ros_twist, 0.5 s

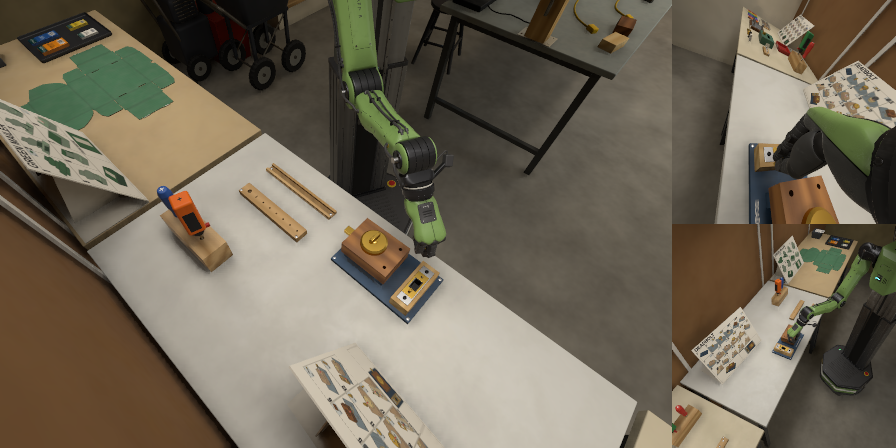R 629 -158 117, 1 3 -100, 100 -5 1, 0, tips 14 39 124, 23 48 125, 7 54 126, -10 41 63. Base. Camera 928 -480 806, -51 18 -84, 32 95 1

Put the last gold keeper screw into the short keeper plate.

twist: {linear: {x: 0.071, y: -0.019, z: -0.055}, angular: {x: 0.00, y: 0.00, z: -0.04}}
gripper: {position: 0.000}
thumb: {thumb_x: 0.000, thumb_y: 0.000, thumb_z: 0.000}
index: {index_x: 0.000, index_y: 0.000, index_z: 0.000}
middle: {middle_x: 0.000, middle_y: 0.000, middle_z: 0.000}
ring: {ring_x: 0.000, ring_y: 0.000, ring_z: 0.000}
cmd_vel: {linear: {x: 0.000, y: 0.000}, angular: {z: 0.000}}
